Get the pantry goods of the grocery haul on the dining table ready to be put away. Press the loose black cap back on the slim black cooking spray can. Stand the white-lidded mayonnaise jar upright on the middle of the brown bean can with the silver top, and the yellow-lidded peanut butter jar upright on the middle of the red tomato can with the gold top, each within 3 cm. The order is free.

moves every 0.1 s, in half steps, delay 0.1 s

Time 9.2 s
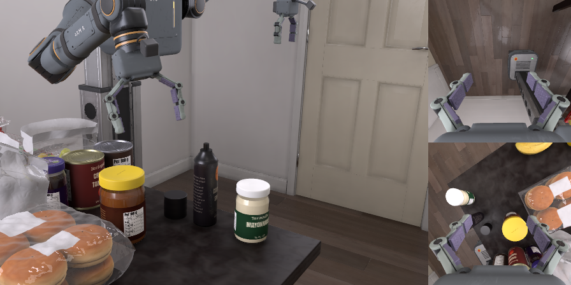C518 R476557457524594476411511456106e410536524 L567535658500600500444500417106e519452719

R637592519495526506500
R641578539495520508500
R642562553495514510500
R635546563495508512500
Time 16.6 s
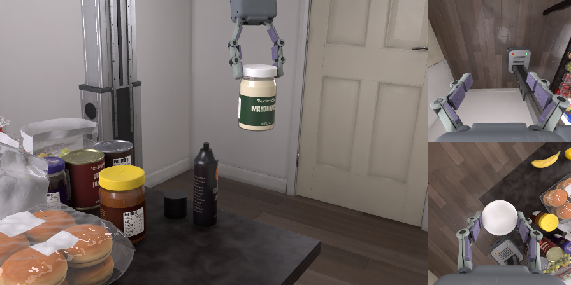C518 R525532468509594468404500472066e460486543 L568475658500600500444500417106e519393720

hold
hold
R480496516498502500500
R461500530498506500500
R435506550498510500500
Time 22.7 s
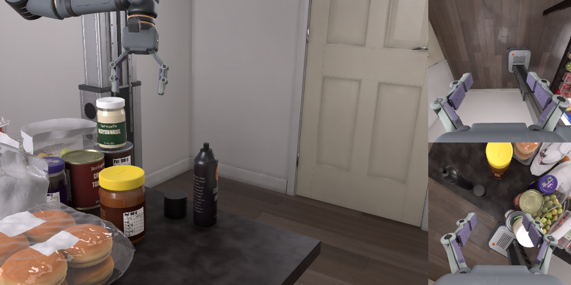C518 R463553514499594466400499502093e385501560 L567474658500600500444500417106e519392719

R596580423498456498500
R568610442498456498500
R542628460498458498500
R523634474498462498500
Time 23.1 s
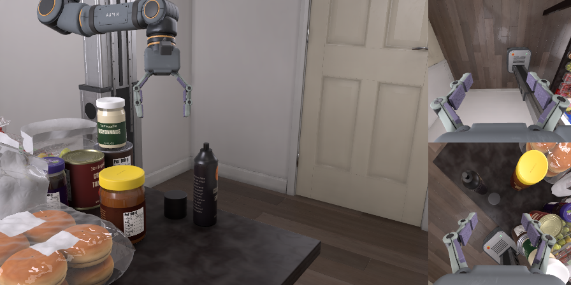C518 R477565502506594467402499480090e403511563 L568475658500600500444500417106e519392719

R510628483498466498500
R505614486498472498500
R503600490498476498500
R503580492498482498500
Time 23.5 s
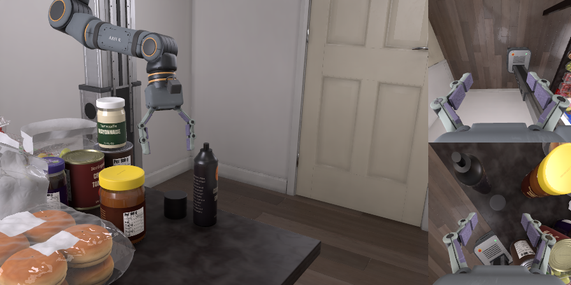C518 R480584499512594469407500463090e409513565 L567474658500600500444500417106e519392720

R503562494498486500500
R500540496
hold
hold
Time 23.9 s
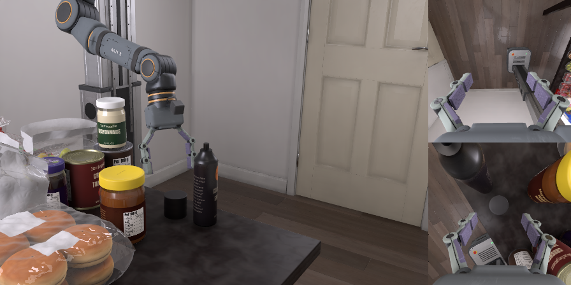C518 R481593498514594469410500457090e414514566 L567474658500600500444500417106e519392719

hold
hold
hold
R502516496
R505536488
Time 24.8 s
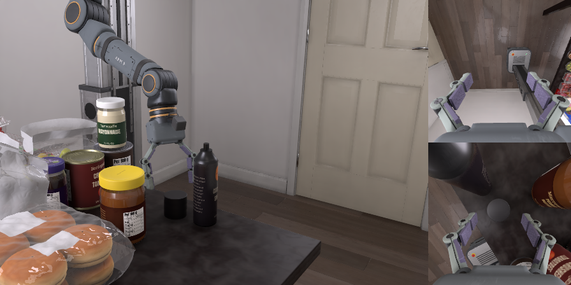C518 R482602495514594469410499456090e420514564 L567474658500600500444500417106e519392719

R507548489
R505536492
R502522496
hold
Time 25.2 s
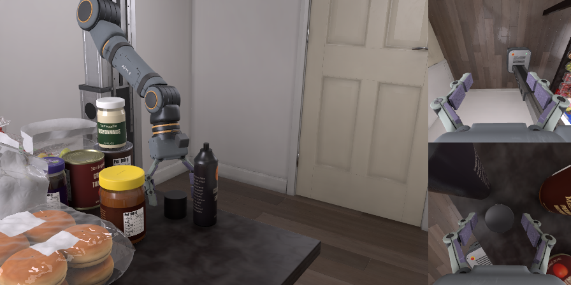C518 R483610493514594469410500456090e429512561 L567474658500600500444500417106e519392720

hold
R498498500500500500460
R498498500500500500460
R498498500500500500460
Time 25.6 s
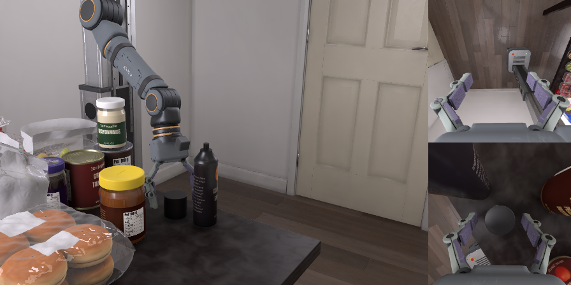C518 R484611493514594469410499456090e431511560 L567474658500600500444500417106e519392720

hold
R498498502500500498460
R498498502500500498470
hold
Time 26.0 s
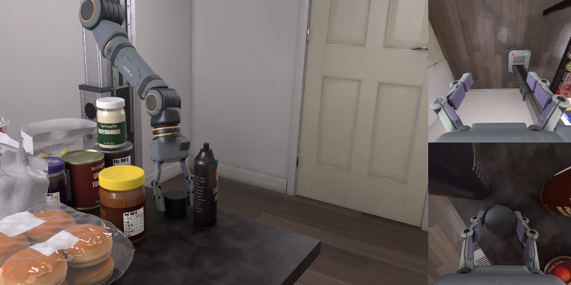C518 R484611493515594469410500456053e431511560 L567474658500600500444500417106e519392719

R498498500500500500500
hold
hold
R498498502
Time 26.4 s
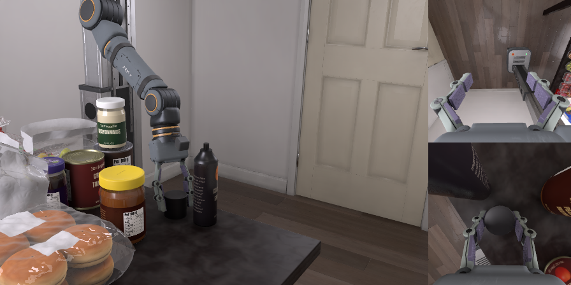C518 R484611492515594469410500456052e431511560 L567474658500600500444500417106e519392719

hold
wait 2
R496486502
R496472502
R496448500
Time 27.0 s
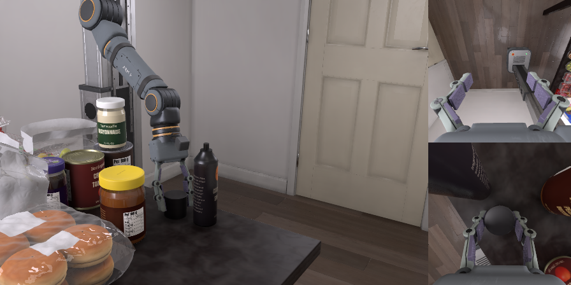C518 R484611493515594469410500456052e430511560 L567474658500600500444500417106e519392719

R498432500
R498424500
R500430500
R500448498
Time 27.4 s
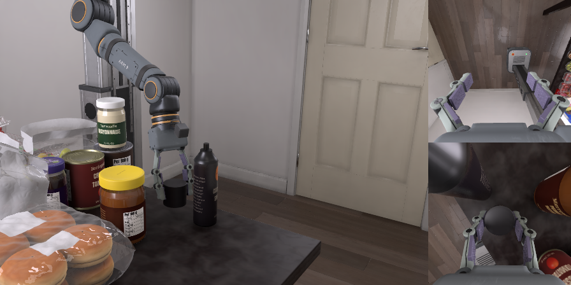C518 R483603492515594469410500456052e424513562 L567474658500600500444500417106e519392719

hold
hold
hold
hold
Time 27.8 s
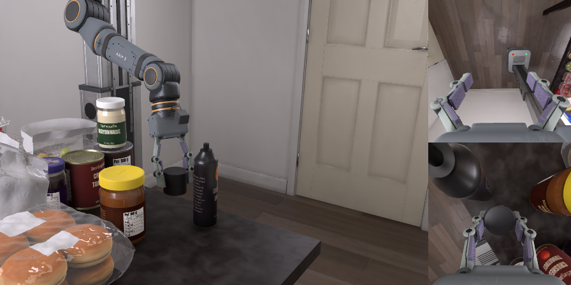C518 R483596492515594469410500456052e420513562 L567474658500600500444500417106e519392719

hold
R496476502500504500500
R496452502500510500500
R496420502500518500500
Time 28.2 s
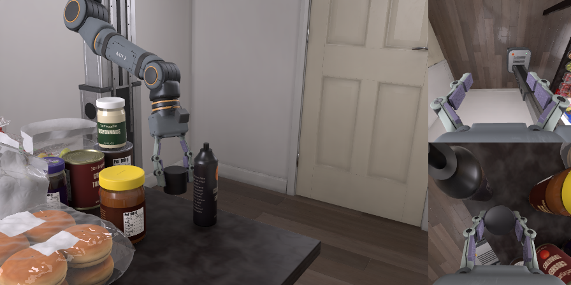C518 R483595492515594469410500457052e420513562 L567474658500600500444500417106e519392719

R498396504500526500500
R504376500500534500500
R513362495500540500500
R528358485500544500500
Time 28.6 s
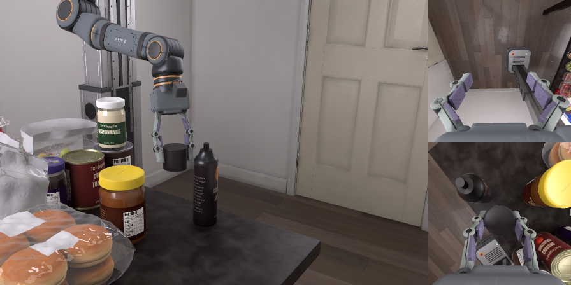C518 R484580492511594467405500469052e416513562 L567474658500600500444500417106e519392719

R540360476500544500500
R553376469500542502500
R561396466502538502500
R563418466500532502500
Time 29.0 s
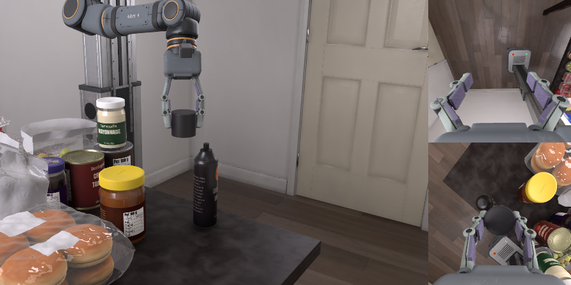C518 R490560489503594466400500491052e421511558 L567474658500600500444500417106e519392719

R559436469500526500500
R546460478500518500500
R531480487500514498500
R517494494
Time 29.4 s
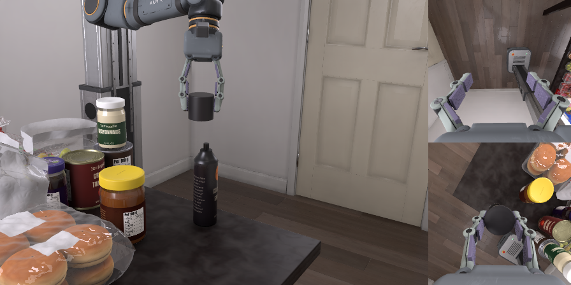C518 R498551484498594466400499504052e435507554 L568474658500600500444500417106e519392720

hold
hold
R500498500
hold
hold
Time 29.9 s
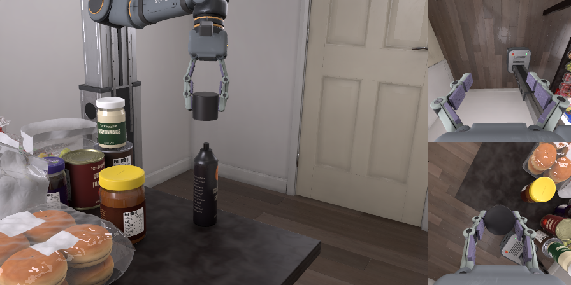C518 R500551483498594466400500507052e438506554 L567474658500600500444500417106e519392720

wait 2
R502522504
R503548506
R503572508
R501580506
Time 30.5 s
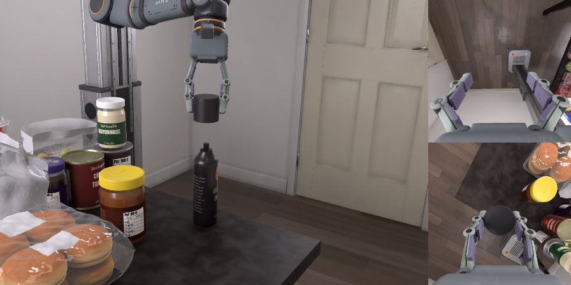C518 R501553484498594466400500507052e439506554 L567474658500600500444500417106e519392720

R500576504498500500500
R500568502
R498556504
R498544504
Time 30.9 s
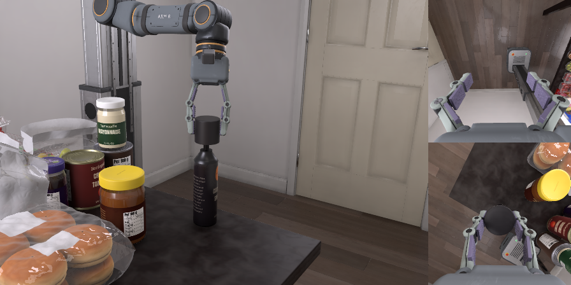C518 R501564484497594466400500507052e440507556 L567474658500600500444500417106e519392720

R498532504
R498524502
R498518502
R500514502
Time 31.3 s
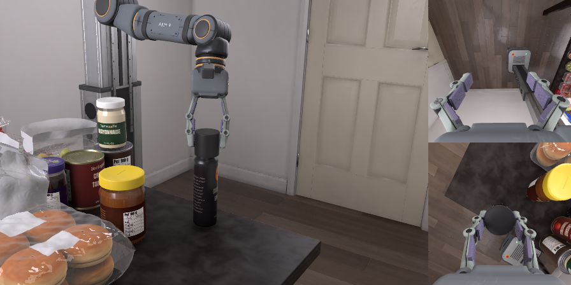C518 R501572484497594466400500507052e441507557 L567474658500600500444500417106e519392720

R498514502
R498514502
R498518502
R498522502
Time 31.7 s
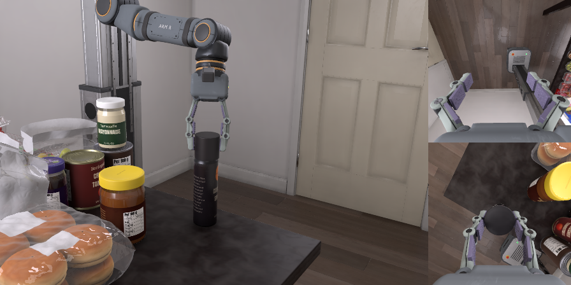C518 R501573484497594465400500507052e442507557 L567474659500600500444500417106e519392720

R498524502
R498520502
R498514502
R496506502
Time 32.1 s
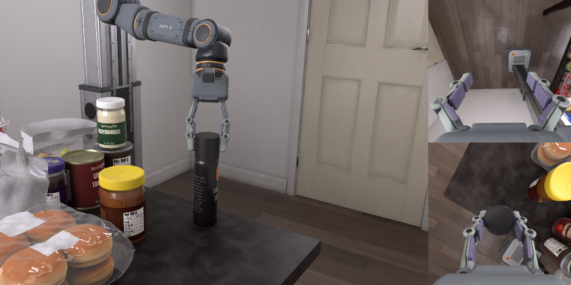C518 R501573484497593464400500507052e443506557 L567474659500600500444500417106e519392719

R496498504
R496490504
hold
hold
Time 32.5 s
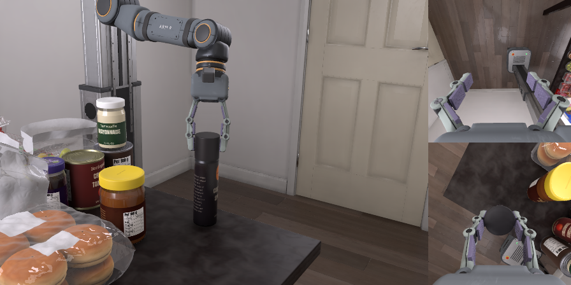C518 R501573484497594465400500507052e442507557 L567475658500600500444500417106e519392719

R496490502
hold
hold
hold
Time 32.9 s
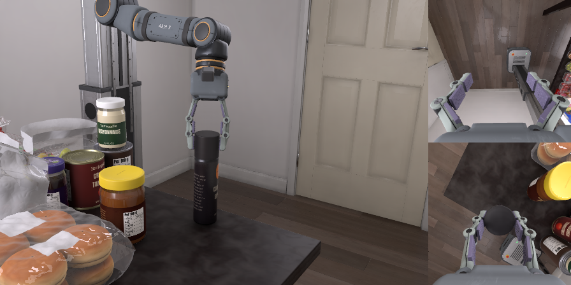C518 R501573485497594466400500507052e441507557 L567474658500600500444500417106e519392720

hold
hold
hold
hold
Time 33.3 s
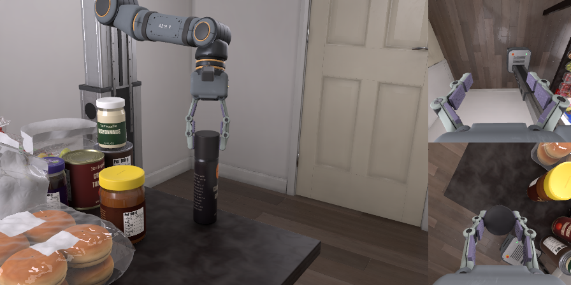C518 R501572485497594466400500507052e441507557 L567474658500600500444500417106e519392720

R498500502
R498506502
hold
R498504502500500500521
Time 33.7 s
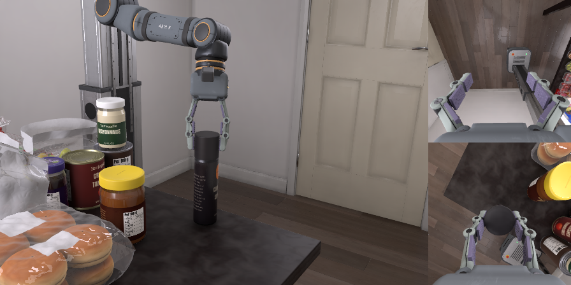C518 R501573485497594466400500507052e441507557 L567474658500600500444500417106e519392720

hold
R498500502
hold
hold
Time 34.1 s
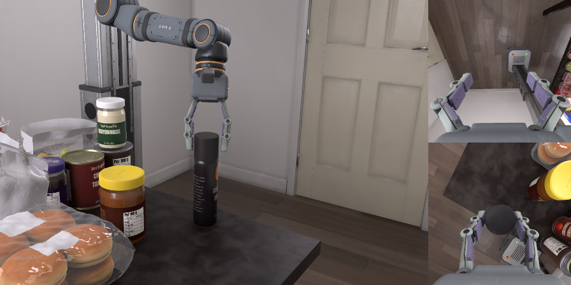C518 R501573485497594466400500507058e442507557 L567474658500600500444500417106e519392720

hold
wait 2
R498476502
R499450506
R497416510500502500500
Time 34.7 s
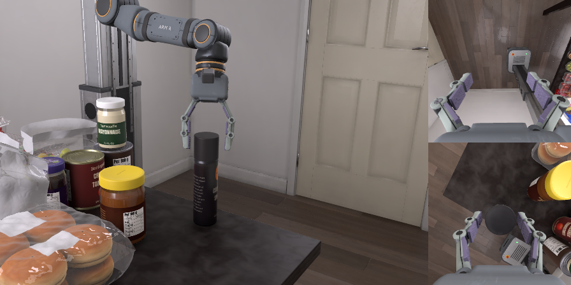C518 R501573485497594466400500507073e442507557 L567474658500600500444500417106e519392720

R489398511498504500500
R454414498496510502500
R416446480492516501500
R381482463490524503500
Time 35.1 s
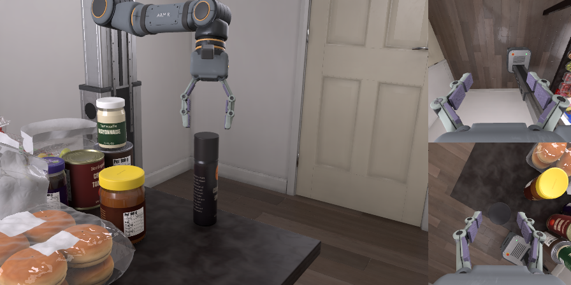C518 R500560486497594465400500509073e438508557 L567474658500600500444500417106e519392720

R366504453488528503532
R358516447486530503500
R358524447485530505500
R368532449485528505500
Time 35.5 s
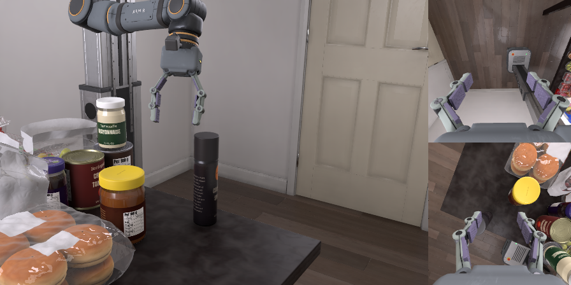C518 R482559480491591460402500522077e424509554 L567474658500600500444500417106e519392720

R384542453487526505500
R413554462490522503500
R440562472492516503500
R465560483494512503500
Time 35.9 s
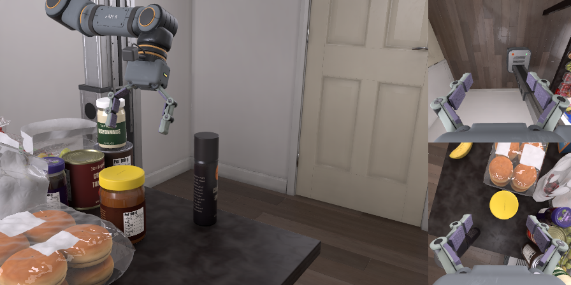C518 R464565473483588456406500535105e412507551 L567474658500600500444500417106e519392719

R483552490496508502500
R494534497496506502500
hold
hold
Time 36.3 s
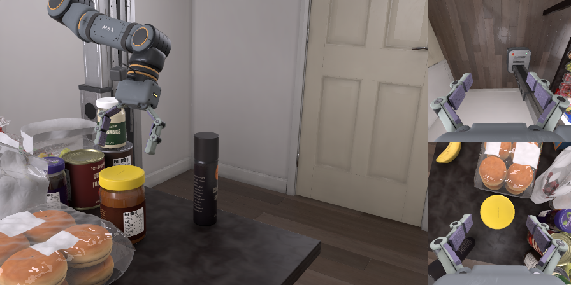C518 R460574470480587455409500541105e414507552 L567474658500600500444500417106e519392719

hold
R498498500
hold
R498502498
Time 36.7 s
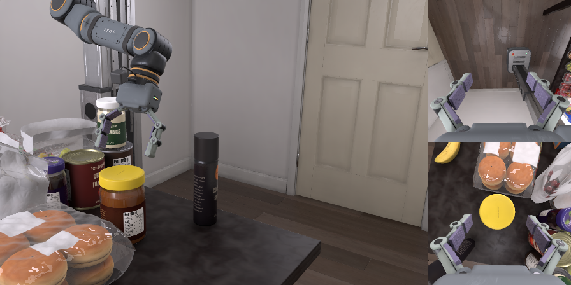C518 R460575470479586454409500541105e415508552 L567474658500600500444500417106e519392719

R503518490
R505536484
R504552480
R500558480
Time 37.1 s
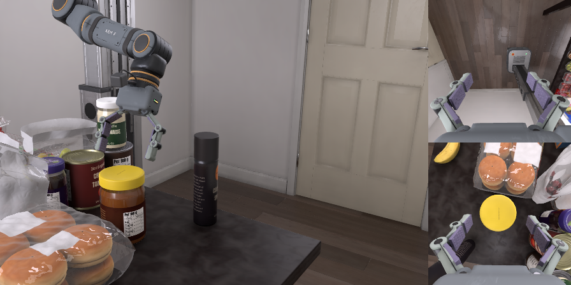C518 R460577469479586454409500541105e417508552 L567474658500600500444500417106e519392719

R498554482
R495542485
R497528494
hold
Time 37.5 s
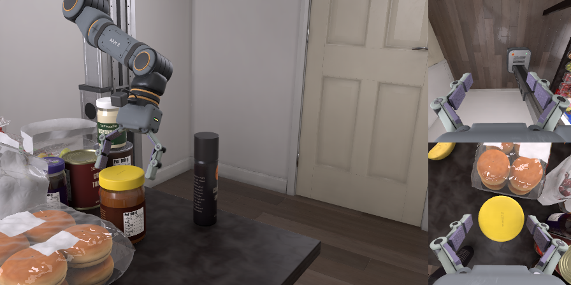C518 R460585466479586454409499541105e424507551 L567474658500600500444500417106e519392720

hold
R496500502500500500470
R498498500
hold
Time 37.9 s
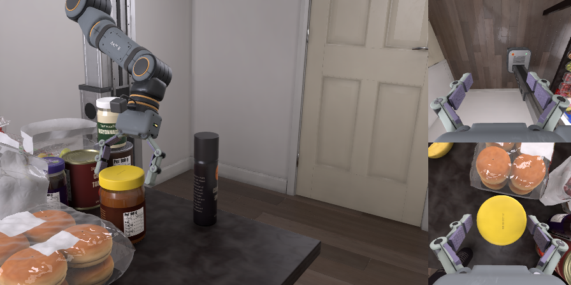C518 R460587465479586454409500541105e425506550 L567474658500600500444500417106e519392720

hold
hold
hold
hold
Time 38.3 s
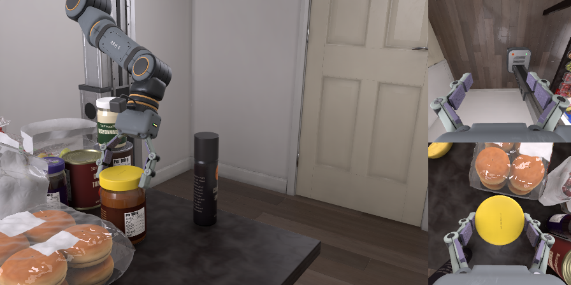C518 R460587465478586455409499541088e425506550 L567474658500600500444500417106e519392719

hold
R500484500
R500464500
R500432500
R500400500
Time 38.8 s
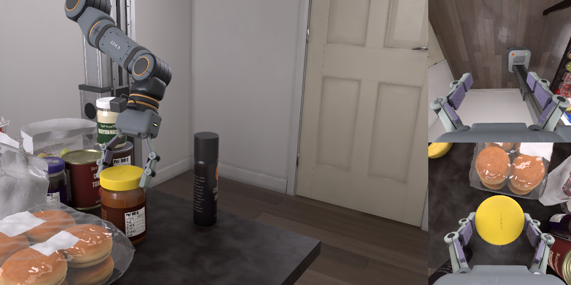C518 R460587465479587455409499541088e425507550 L567474658500600500444500417106e519392719

R499382506
R499386506
R499416506
R500448504
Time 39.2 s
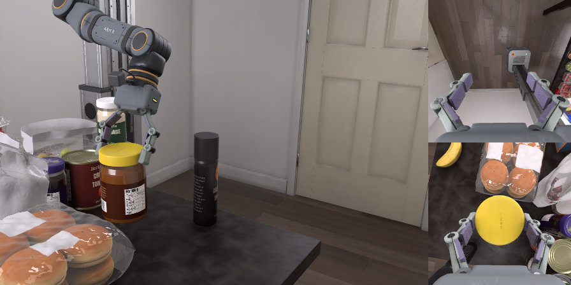C518 R460575465479587455409500541088e417506549 L567474658500600501444500417106e519392720

hold
hold
hold
hold
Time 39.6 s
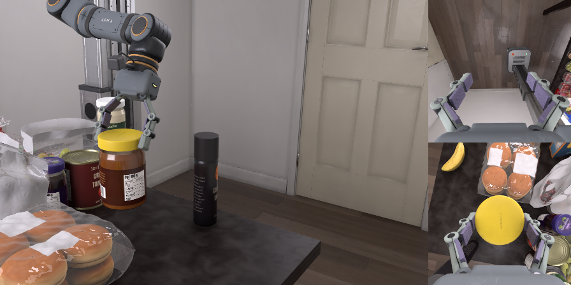C518 R460567465479587455409499541088e415505549 L567474658500600500444500417106e519392719

hold
hold
R502490504
R502490504
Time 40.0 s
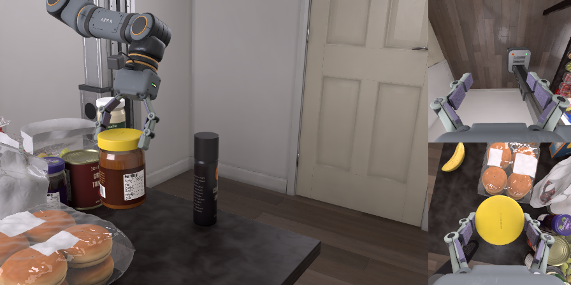C518 R460567465479587455409500541088e415505549 L567474658500600500444500417106e519392720

hold
hold
hold
hold
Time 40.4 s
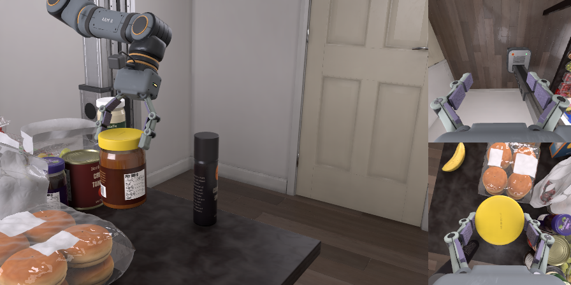C518 R460567465479587455409499541088e415505549 L567474658500600500444500417106e519392720

R500470504498504500500
R499450506498508500500
R488424519500516500500
R470412537500522500500
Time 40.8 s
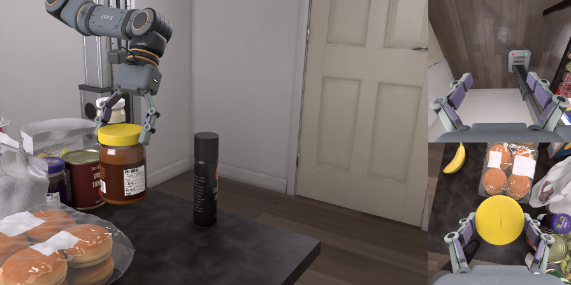C518 R460564466478587455410500543088e414505548 L567474658500600500444500417106e519392720

R445420567500530500500
R423436593500536500500
R409458614500540502500
R404474624500540502500
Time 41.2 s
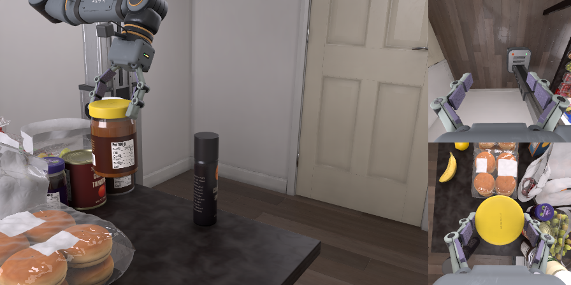C518 R453553475473587458417501556088e405502547 L567474658500600501444500417106e519392720

R410484624502540502500
R416490621502538502500
R425494613502534502500
R432498606502530502500
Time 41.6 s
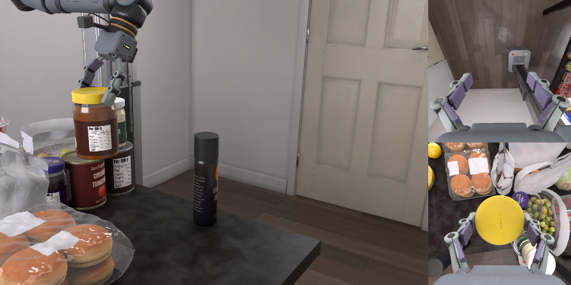C518 R440551492465587464430501571088e388496548 L567474658500600500444500417106e519392719

R439504593502524502500
R447510577502520502500
R461522555502514502500
R475530536
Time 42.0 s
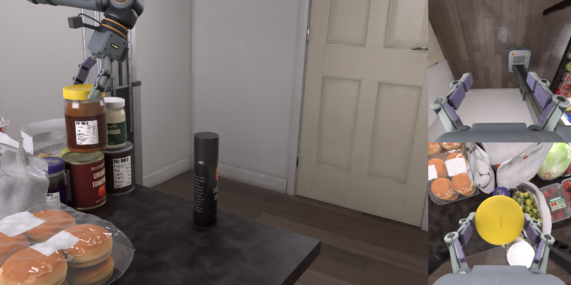C518 R432552505461587469439501579088e378488547 L567474658500600500444500417106e519392719

R486530519
R493524509
R497512506
R498504504
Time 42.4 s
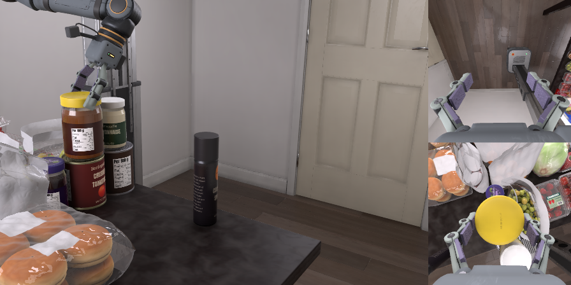C518 R429558508459587471441500581088e377490551 L567474658500600500444500417106e519392719

hold
hold
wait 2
R500494502
hold
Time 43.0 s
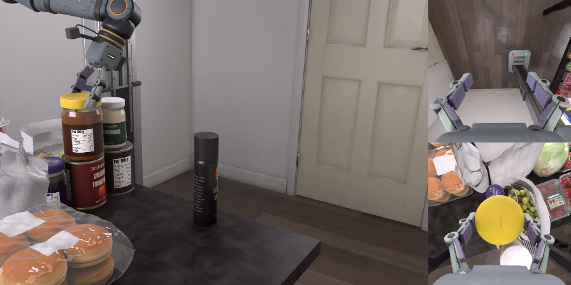C518 R429558508459586471441500581088e378491552 L567474658500600500444500417106e519392719

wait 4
R500494504
hold
R498498504500500500518
hold
hold
hold
